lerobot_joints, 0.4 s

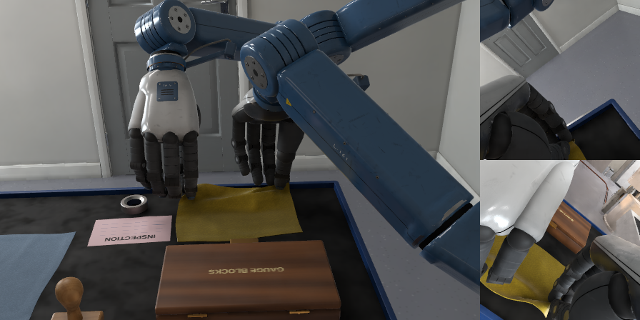R joints 60 12 -53 72 79 -80 -47, 785 77 39, 0 1 -100, -5 100 1, 0, tips 22 65 172, 30 78 177, 6 77 176, -18 76 173, -39 79 155. L joints 38 28 -36 110 72 -90 -33, 620 63 39, 0 0 -100, -4 100 0, 0, tips 20 -63 173, 30 -79 177, 6 -77 176, -18 -77 173, -40 -80 155. Torso joints 466. Camera 702 854 453, -1 -90 -43, -100 3 -2
{"right_j1.pos": 60.2, "right_j2.pos": 12.1, "right_j3.pos": -52.6, "right_j4.pos": 71.8, "right_j5.pos": 78.7, "right_j6.pos": -79.7, "right_j7.pos": -47.1, "right_grip.pos": 0, "right_thumb_x.pos": 21.6, "right_thumb_y.pos": 65.4, "right_thumb_z.pos": 171.9, "right_index_x.pos": 29.9, "right_index_y.pos": 78.2, "right_index_z.pos": 177.3, "right_middle_x.pos": 5.9, "right_middle_y.pos": 76.6, "right_middle_z.pos": 175.9, "right_ring_x.pos": -17.5, "right_ring_y.pos": 76.5, "right_ring_z.pos": 172.7, "right_little_x.pos": -39.3, "right_little_y.pos": 79.1, "right_little_z.pos": 154.9, "left_j1.pos": 38.3, "left_j2.pos": 28.3, "left_j3.pos": -36.0, "left_j4.pos": 110.2, "left_j5.pos": 72.1, "left_j6.pos": -89.9, "left_j7.pos": -33.3, "left_grip.pos": 0, "left_thumb_x.pos": 20.5, "left_thumb_y.pos": -63.4, "left_thumb_z.pos": 172.7, "left_index_x.pos": 29.7, "left_index_y.pos": -79.4, "left_index_z.pos": 177.4, "left_middle_x.pos": 5.9, "left_middle_y.pos": -77.3, "left_middle_z.pos": 175.7, "left_ring_x.pos": -17.5, "left_ring_y.pos": -76.6, "left_ring_z.pos": 172.6, "left_little_x.pos": -39.6, "left_little_y.pos": -79.5, "left_little_z.pos": 155.1, "t1.pos": 466.1}

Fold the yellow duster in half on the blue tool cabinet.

{"right_j1.pos": 60.8, "right_j2.pos": 12.1, "right_j3.pos": -52.4, "right_j4.pos": 72.0, "right_j5.pos": 78.9, "right_j6.pos": -80.3, "right_j7.pos": -46.6, "right_grip.pos": 0, "right_thumb_x.pos": 23.6, "right_thumb_y.pos": 74.4, "right_thumb_z.pos": 168.9, "right_index_x.pos": 28.9, "right_index_y.pos": 68.2, "right_index_z.pos": 173.3, "right_middle_x.pos": 5.9, "right_middle_y.pos": 74.6, "right_middle_z.pos": 174.9, "right_ring_x.pos": -17.5, "right_ring_y.pos": 76.1, "right_ring_z.pos": 172.7, "right_little_x.pos": -39.2, "right_little_y.pos": 79.0, "right_little_z.pos": 154.9, "left_j1.pos": 39.1, "left_j2.pos": 28.2, "left_j3.pos": -35.9, "left_j4.pos": 110.4, "left_j5.pos": 72.7, "left_j6.pos": -90.6, "left_j7.pos": -32.6, "left_grip.pos": 0, "left_thumb_x.pos": 23.5, "left_thumb_y.pos": -74.3, "left_thumb_z.pos": 168.7, "left_index_x.pos": 29.1, "left_index_y.pos": -69.0, "left_index_z.pos": 173.4, "left_middle_x.pos": 5.9, "left_middle_y.pos": -75.8, "left_middle_z.pos": 174.9, "left_ring_x.pos": -17.5, "left_ring_y.pos": -76.1, "left_ring_z.pos": 172.6, "left_little_x.pos": -38.7, "left_little_y.pos": -78.8, "left_little_z.pos": 155.1, "t1.pos": 466.2}
